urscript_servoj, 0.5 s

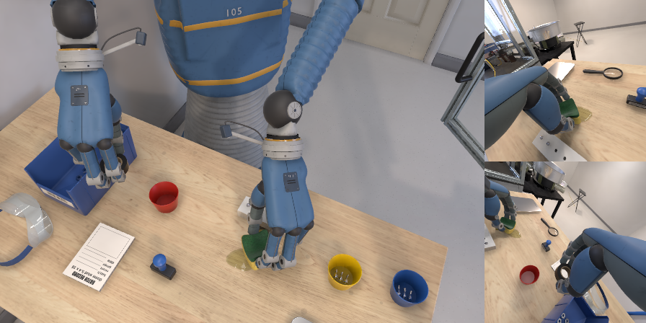R joints 160 8 -13 115 -17 -6 15, 661 -441 1055, 0 0 -100, 97 -26 0, 51, tips 27 33 198, 42 108 200, 11 112 199, -19 69 90. L joints 108 -7 48 58 93 36 -97, 889 -163 924, 6 -28 -96, -100 -5 -4, 59, tips 26 -34 199, 42 -119 200, 12 -119 200, -18 -65 104. Torso joints 214. Camera 1269 -324 1761, -59 18 -79, 30 95 0
servoj([2.7942, 0.1371, -0.2318, 2.0090, -0.3046, -0.1115, 0.2700]) # right
rq_move(170) # right
set_thumb([0.027, 0.033, 0.198]) # right
set_index([0.042, 0.108, 0.200]) # right
set_middle([0.011, 0.112, 0.199]) # right
set_ring([-0.019, 0.069, 0.090]) # right
servoj([1.8907, -0.1200, 0.8447, 1.0133, 1.6148, 0.6199, -1.6863]) # left
rq_move(157) # left
set_thumb([0.026, -0.034, 0.199]) # left
set_index([0.042, -0.119, 0.200]) # left
set_middle([0.012, -0.119, 0.200]) # left
set_ring([-0.018, -0.065, 0.104]) # left
set_torso([0.214])

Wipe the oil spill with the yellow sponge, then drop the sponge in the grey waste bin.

rq_move(194) # right
set_thumb([0.028, 0.050, 0.195]) # right
set_index([0.040, 0.100, 0.198]) # right
set_middle([0.011, 0.104, 0.197]) # right
servoj([1.8764, -0.1233, 0.8327, 1.0124, 1.5978, 0.6063, -1.6672]) # left
rq_move(182) # left
set_thumb([0.026, -0.041, 0.198]) # left
set_index([0.042, -0.117, 0.200]) # left
set_middle([0.011, -0.116, 0.199]) # left
set_ring([-0.018, -0.065, 0.105]) # left
